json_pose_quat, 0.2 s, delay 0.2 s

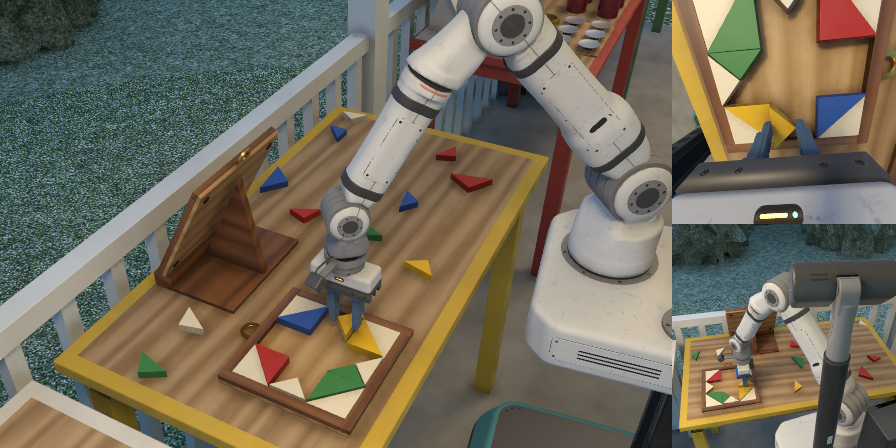R 467 249 50, 0 0 -100, 99 -13 0, 33. Base. Camera 142 1140 960, 29 -75 -60, -94 -35 -1
{"arm": {"position": [0.467, 0.249, 0.050], "rotation": [0.000, -0.751, -0.660, 0.000], "gripper": 0.033}, "base": [0.000, 0.000, 0.000]}

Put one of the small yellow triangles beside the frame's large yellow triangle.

{"arm": {"position": [0.467, 0.250, 0.042], "gripper": 0.029}}
